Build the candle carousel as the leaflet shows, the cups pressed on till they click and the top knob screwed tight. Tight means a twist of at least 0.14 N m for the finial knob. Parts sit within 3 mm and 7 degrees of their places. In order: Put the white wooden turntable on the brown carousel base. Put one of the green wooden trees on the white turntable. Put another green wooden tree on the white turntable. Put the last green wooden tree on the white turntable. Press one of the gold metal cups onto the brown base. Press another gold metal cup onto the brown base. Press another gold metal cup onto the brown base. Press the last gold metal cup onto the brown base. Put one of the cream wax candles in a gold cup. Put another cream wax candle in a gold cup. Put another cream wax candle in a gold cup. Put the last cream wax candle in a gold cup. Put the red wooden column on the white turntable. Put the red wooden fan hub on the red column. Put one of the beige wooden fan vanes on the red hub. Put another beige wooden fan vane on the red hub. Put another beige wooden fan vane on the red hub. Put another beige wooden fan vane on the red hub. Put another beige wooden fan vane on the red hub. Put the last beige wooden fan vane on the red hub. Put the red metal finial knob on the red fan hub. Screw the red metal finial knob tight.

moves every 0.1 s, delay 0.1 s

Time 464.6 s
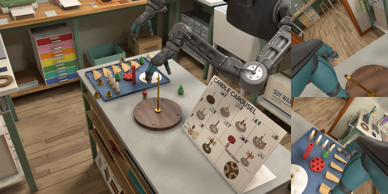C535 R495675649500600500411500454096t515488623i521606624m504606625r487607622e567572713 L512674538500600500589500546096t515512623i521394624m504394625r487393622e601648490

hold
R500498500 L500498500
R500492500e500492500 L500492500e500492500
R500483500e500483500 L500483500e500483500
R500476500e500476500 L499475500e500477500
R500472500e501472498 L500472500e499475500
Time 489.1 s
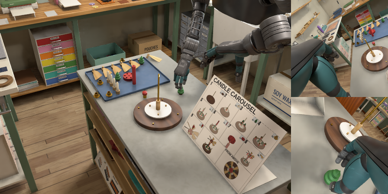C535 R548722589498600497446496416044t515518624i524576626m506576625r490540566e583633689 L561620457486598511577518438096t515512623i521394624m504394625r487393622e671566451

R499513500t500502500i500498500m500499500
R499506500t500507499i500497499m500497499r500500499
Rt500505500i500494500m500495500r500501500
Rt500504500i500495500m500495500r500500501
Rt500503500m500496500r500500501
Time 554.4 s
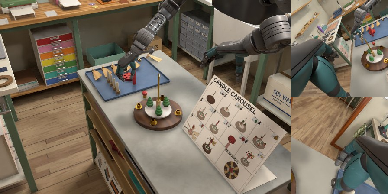C535 R472696571498600498409497458028t515525624i523568625m506568625r490540566e532641664 L561620457486598511577518439096t515512623i521394624m504394625r487393622e671566451

R469520546501496501500e495478525
R476527534500497500500
R484529522
R493525510
R498517504
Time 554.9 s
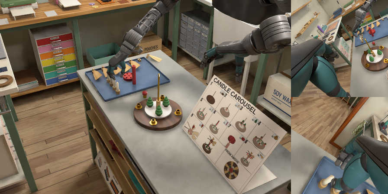C535 R460708590497600499411497454028t515525624i523568625m506568625r490540566e530632675 L561620457486598511577518439096t515512623i521394624m504394625r487393622e671566451

R499509501500500501500
hold
hold
hold
R499509500
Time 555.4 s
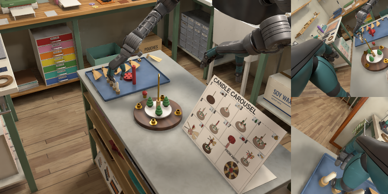C535 R459711590497600498411496454028t515525624i523568625m506568625r490540566e531634674 L561620457486598511577518438096t515512623i521394624m504394625r487393622e671566451

R499518500
R500520499
R500516499t500505500i500495500m500494500
R499510500t500511500i500489500m500489500
R499504500t500511500
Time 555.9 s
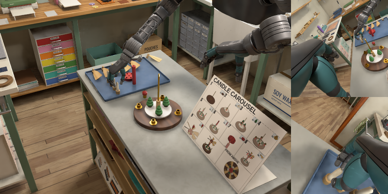C535 R459718590497600498411496454024t515527624i523566625m506566625r490540566e532637671 L561620457486598511577518438096t515512623i521394624m504394625r487393622e671566451

Rt500504499i500499499m500498499
Rt500503500i500497500m500498500
Rt500502499i500498499
Rt501506498i500495499m500496499r500500498
R500499500t501509497i499496499m500495498r500500497
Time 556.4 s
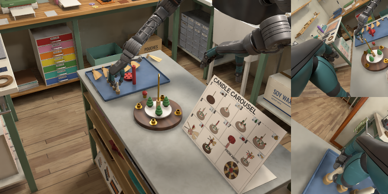C535 R459719590497600498411496454009t515535624i524559625m506558625r490540566e532637670 L561620457486598511577518438096t515512623i521394624m504394625r487393622e671566451

R500494500
R500488499i499496499r500500497
R500484500t501506499m500497499r500500497
R501482499500499500500t500504499i500497499m500498499
R506480494r500500497
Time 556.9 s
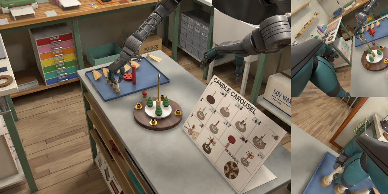C535 R459714590496600498411496454007t515536624i523558625m506557625r490540561e532636671 L561620457486598511577518438096t515512623i521394624m504394625r487393622e671566451

R514479484500498500500r500501498
R524481470500495500500r500501498
R531484458500491500500t500506498i499497499r500501499e497507488
R534487451500489500500e496510482
R535489451501489501500e498513478
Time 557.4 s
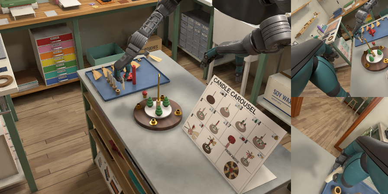C535 R469704576496600498416496446007t515536624i524558625m506557625r490541558e531636671 L561620457486598511577518439096t515512623i521394624m504394625r487393622e671566451

R535492452500490501500e500514476
R535495454500491500500
R529499462500493500500
R523503470500495500500
R514506482
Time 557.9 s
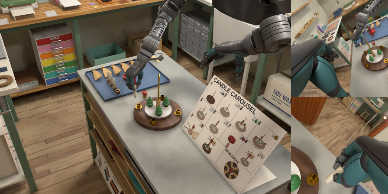C535 R486702553496600498426496433007t515536624i524558625m506557625r490541558e531643659 L561620457486598511577518438096t515512623i521394624m504394625r487393622e671566451

R508507490
R503506497
hold
hold
hold
R500503501498500500500
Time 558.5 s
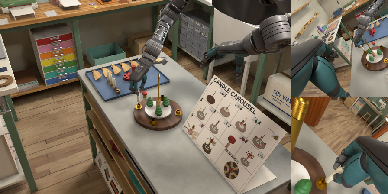C535 R489704549496600498426495432007t515536624i524558625m506557625r490541558e533645655 L561620457486598511577518438096t515512623i521394624m504394625r487393622e671566451

R500506501496500500500
R500509501
R500509500498500500500
R500507499
R501507500
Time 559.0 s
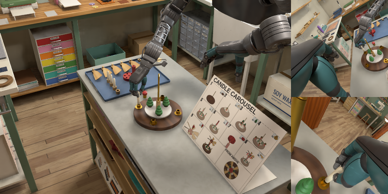C535 R489708549496600494426493433007t515536624i524558625m506557625r490541558e534646656 L561620457486598511577518439096t515512623i521394624m504394625r487393622e671566451

R500511500
R500514501
R500510501
hold
hold
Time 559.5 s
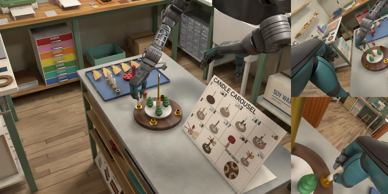C535 R489712550496600494426492433007t515536624i524558625m506557625r490541558e536647655 L561620457486598511577518438096t515512623i521394624m504394625r487393622e671566451

Rt501504499r500501499
R500500500t500501500i500499500m500499500r500501500
R500499500t500499500i500501500m500501500r500499500
R501499500t500497500i500503500m500504500r500499501
R501498500t500495500i500505500m500506500
R501495500t500490500i500510500m500511500r500499504
R500486500t500493500i500508500m500508500r500499505
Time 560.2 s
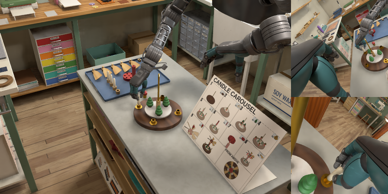C535 R489712550496600494426493433015t515532624i524562625m506562625r490541558e536647655 L561620457486598511577518438096t515512623i521394624m504394625r487393622e671566451

R500479502t500495500i500505500r500499506
R495477509i500501500r500500504
R489482519501500500500r500500503e489486519
R478490532
R469497542
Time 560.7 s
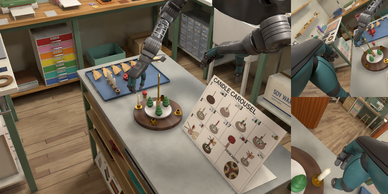C535 R486702555495600494426493433028t515526624i524568625m506569625r490540565e533644660 L561620457486598511577518439096t515512623i521394624m504394625r487393622e671566451

R464502548501500499500
R464503549
R463503549501500499500
R464505550
R465506548501500500500
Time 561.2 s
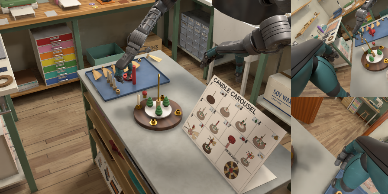C535 R469703580497600496426495432028t515525624i524568625m506569625r490540566e528631674 L561620457486598511577518439096t515512623i521394624m504394625r487393622e671566451

R468508544501500500500
R473510537
R479512529501500500500
R487512518
R494511509
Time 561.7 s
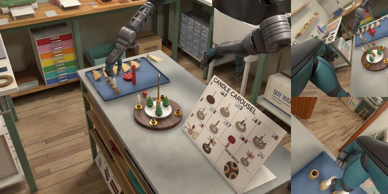C535 R455708599497600497427496432028t515525624i524568625m506569625r490540566e525622681 L560620457486598511577518439096t515512623i521394624m504394625r487393622e671566451

hold
R500502500
hold
hold
hold
R500510499
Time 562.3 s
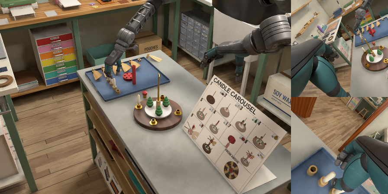C535 R454710601497600498427496432028t515525624i524568625m506569625r490540566e525622680 L561620457486598511577518438096t515512623i521394624m504394625r487393622e671566451

R501520499500500499500
R501522498
R499516499t500505500i500495500m500495500
R499509500t500511500i500489500m500489500
R500505500i500489500m500489500
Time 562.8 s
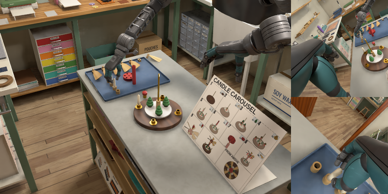C535 R454718600498600498426497432024t515528624i524566625m506566625r490540566e525626676 L560620457486598511577518438096t515512623i521394624m504394625r487393622e671566451

Rt500503500i500499500m500499500
Rt500501500i500497500m500497500
Rm500499499
Rt501506499i499495499m500495499r500501498
R500499500t501509497i499495498m500496498r500500497
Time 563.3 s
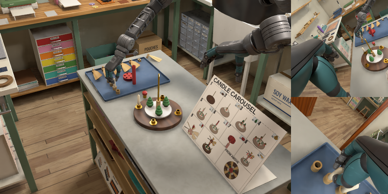C535 R454719600498600498426497432009t515534624i524558626m506558625r490540566e525626676 L561620457486598511577518438096t515512623i521394624m504394625r487393622e671566451

R500494501
R500488501t501509497i499495498m500496498r500500497
R500484500t501508498r500500497
R501483499i499495499
R508481495m499496499r500500497e500490509
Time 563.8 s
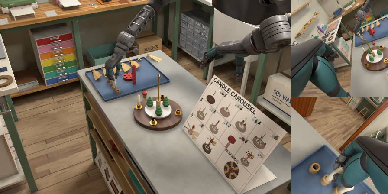C535 R454714600497600498426496432007t515536624i524557625m507557624r490540561e525625678 L561620457486598511577518439096t515512623i521394624m504394625r487393622e671566451

R518481491
R534483483
R547486476r500501498
R553489474500500499500
R553492475
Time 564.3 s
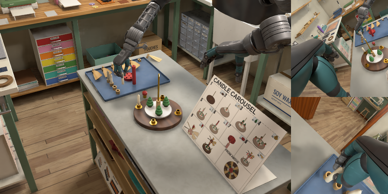C535 R469705592497600498426496432006t515536624i524557625m506557625r490541558e528623683 L561620457486598511577518439096t515512623i521394624m504394625r487393622e671566451

R554493475500500499500r500501499
R555494473
R555493473
R556493474500500499500t500508497r500501499
R554494475e517519490
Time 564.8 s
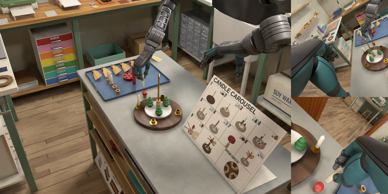C535 R497702579498600498426497432006t515536624i524557625m506557625r490542557e537630683 L561620457486598511577518438096t515512623i521394624m504394625r487393622e671566451

R550497476
R541501480
R533504485500499499500
R520507491
R510509495
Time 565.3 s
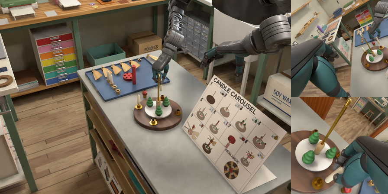C535 R519702568500600498427498432006t514536623i524557625m506557625r490543556e547640677 L561620457486598511577518438096t515512623i521394624m504394625r487393622e671566451

R504507498
hold
hold
hold
R500504500499500501500
R500507500498500503500
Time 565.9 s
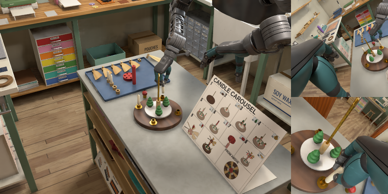C535 R520704567500600497427498432006t514536623i524557625m506557625r490543556e548642676 L561620457486598511577518438096t515512623i521394624m504394625r487393622e671566451

R501508500497500503500
R500506500498500502500
R499503500499500501500
hold
hold
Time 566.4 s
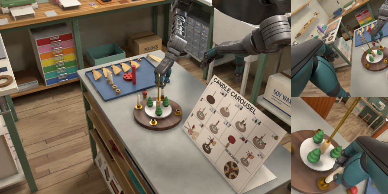C535 R520707567496600494427493432006t514536623i524557625m506557625r490543556e551642676 L561620457486598511577518439096t515512623i521394624m504394625r487393622e671566451

hold
R500503500
R500505500500500501500
R501506500
R501507500
R500511499
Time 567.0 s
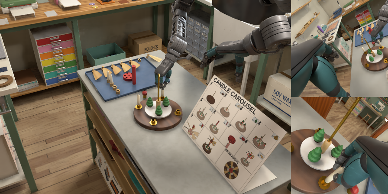C535 R520709567495600494427493432006t514536623i524557625m506557625r490543556e551642676 L561620457486598511577518438096t515512623i521394624m504394625r487393622e671566451

R500513499
R501510500
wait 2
R500501500
Rt500505499i499497499
Rt500502500i500499500m500499500
R500500501t500499500i500501500m500501500
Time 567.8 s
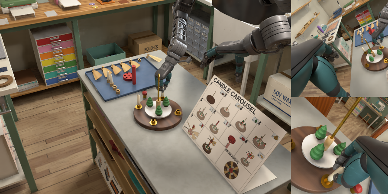C535 R520712567495600494427492432006t514535624i523557625m506557625r490543556e553644675 L560620457486598511577518438096t515512623i521394624m504394625r487393622e671566451

Rt500497500i500503500m500504500
R500500501t500495500i500505500m500505500
R500498500t501490500i500512499m500511500r500498504
R500495500t501493501i500510500m500508501r500499505
R500486501i500506500r500500506
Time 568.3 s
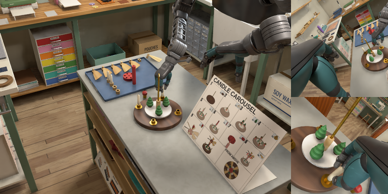C535 R521712567495600494427493432022t514528624i524565625m506565625r490542558e552643675 L561620457486598511577518439096t515512623i521394624m504394625r487393622e671566451

R499479502r500499506e491493507
R492477506m501500500
R483481511500501500500r500498504
R469488519500503499500
R457495525500504499500r500500501
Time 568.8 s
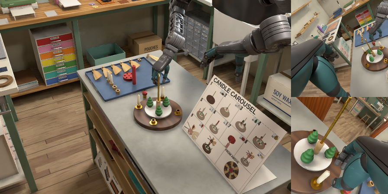C535 R516703571495600494426492433028t515526625i524568625m507568626r490540565e548639679 L561620457486598511577518439096t515512623i521394624m504394625r487393622e671566451

R447500529501505500500
R446503530501506500500
R447503529501507499500
R448502530501507499500
R448501529501506500500e484482505
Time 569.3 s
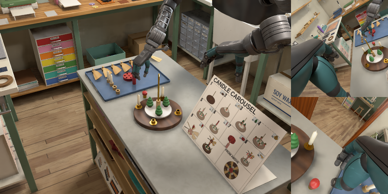C535 R490703586496600496420495441028t515526625i524568625m507568625r490540566e540629685 L561620457486598511577518439096t515512623i521394624m504394625r487393622e671566451

R449502530501506500500e484484503
R449503530501507500500
R450504530501507499500
R453505527500506500500
R457506524500505500500
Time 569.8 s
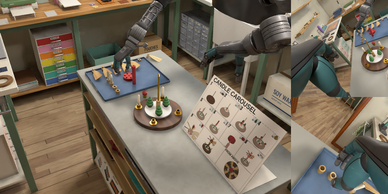C535 R464704601497600498413496450028t515526625i524568625m507568625r490540566e532623686 L561620457486598511577518439096t515512623i521394624m504394625r487393622e671566451

R467510520
R474511515501502500500
R484513510
R492511504
R497507502
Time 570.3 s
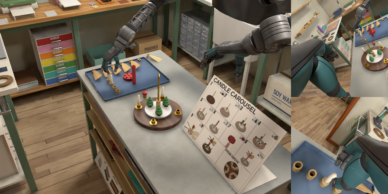C535 R450710609497600499411497454028t515526625i524568625m507568625r490540566e528623682 L560620457486598511577518438096t515512623i521394624m504394625r487393622e671566451

hold
hold
hold
R500509500
R499518500
R499521500
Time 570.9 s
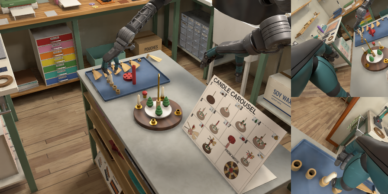C535 R449712610497600499411497454028t515526625i524568625m507568625r490540566e528624681 L560620457486598511577518439096t515512623i521394624m504394625r487393622e671566451

R498515500t500506500i500494500m500494500
R499509501i500488500m500489500
R499504500t500506500m500494500
Rt500506500i500494500m500494500
Rt500505500i500498500
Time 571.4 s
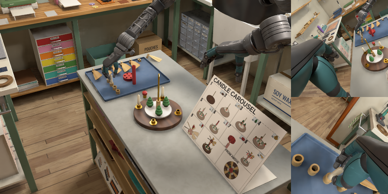C535 R449719610497600499411497454013t515531625i524559626m507560626r490540566e528628678 L561620457486598511577518438096t515512623i521394624m504394625r487393622e671566451

Rt500504499i500498499m499497499
Rt501507497i499495498m499495497r500500498
R500499500m499495498r500500497
R500493500t501508497
R500487501t500506498m500497499r500500497
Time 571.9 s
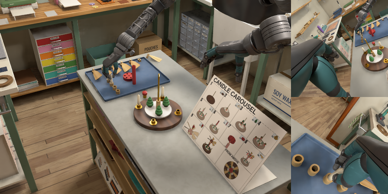C535 R449719610497600499411497454007t515535624i524556625m506557625r490540564e528628678 L561620457486598511577518438096t515512623i521394624m504394625r487393622e671566451

R499484501r500500497
R499483499
R502480491i500498500r500500497
R506478481
R513482465e498505493
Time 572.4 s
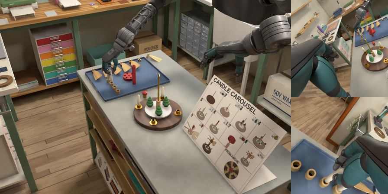C535 R449711609497600499411497454007t515535624i524556625m506557625r490540560e528624681 L561620457486598511577518439096t515512623i521394624m504394625r487393622e671566451

R520487450t499505499i499497499r500501499e498515484
R524491442
R524492443
R525493444r500501499
R528494444
